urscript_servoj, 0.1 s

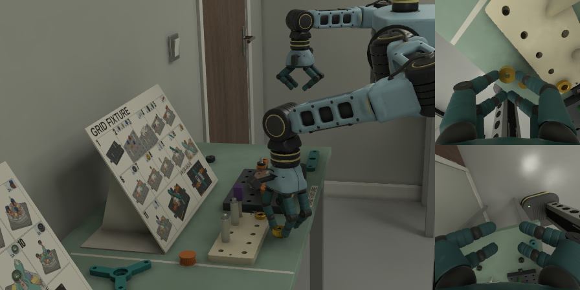R joints 92 92 -89 129 92 -92 -128, 349 -346 150, 0 0 -100, -97 25 0, 30, tips 19 -23 109, 19 23 109, -19 23 109, -19 -22 109. L joints 80 110 -102 133 -102 72 -19, 277 411 44, 0 0 -100, 72 -69 0, 22, tips 19 18 131, 19 -20 131, -19 -7 126, -19 6 127. Torso joints 729. Base. Camera 89 1582 596, 26 -92 -30, -97 -25 -5
servoj([1.5992, 1.6004, -1.5492, 2.2584, 1.6033, -1.6062, -2.2268]) # right
rq_move(187) # right
set_thumb([0.019, -0.023, 0.109]) # right
set_index([0.019, 0.023, 0.109]) # right
set_middle([-0.019, 0.023, 0.109]) # right
set_ring([-0.019, -0.022, 0.109]) # right
servoj([1.3930, 1.9189, -1.7716, 2.3151, -1.7831, 1.2621, -0.3366]) # left
rq_move(205) # left
set_thumb([0.019, 0.018, 0.131]) # left
set_index([0.019, -0.020, 0.131]) # left
set_middle([-0.019, -0.007, 0.126]) # left
set_ring([-0.019, 0.006, 0.127]) # left
set_torso([0.729])
set_base([0.000, 0.000, 0.0000])

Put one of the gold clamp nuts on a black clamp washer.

set_index([0.019, 0.024, 0.109]) # right
set_middle([-0.019, 0.023, 0.108]) # right
servoj([1.4178, 1.8103, -1.7233, 2.3631, -1.7629, 1.3373, 0.2903]) # left
rq_move(239) # left
set_thumb([0.019, 0.010, 0.128]) # left
set_index([0.019, -0.006, 0.126]) # left
set_middle([-0.019, -0.008, 0.127]) # left
set_ring([-0.019, 0.007, 0.127]) # left
set_base([0.000, 0.000, 0.0001])
